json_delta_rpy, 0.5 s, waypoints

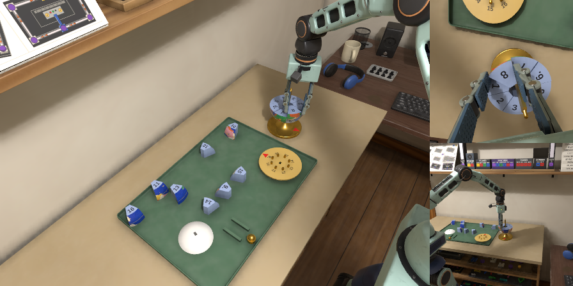R 502 -360 138, 0 0 -100, 90 43 0, 44. Base. Camera 198 425 791, 45 -53 -72, -78 -63 -3

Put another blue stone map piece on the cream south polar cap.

{"arm": {"position": {"x": 1.2, "y": 0.1, "z": -5.4}, "rotation": {"roll": 0.4, "pitch": -0.1, "yaw": -0.5}, "grip": 0.25}, "base": {"forward": 0.2, "left": 0.0, "turn_left": 0.0}}
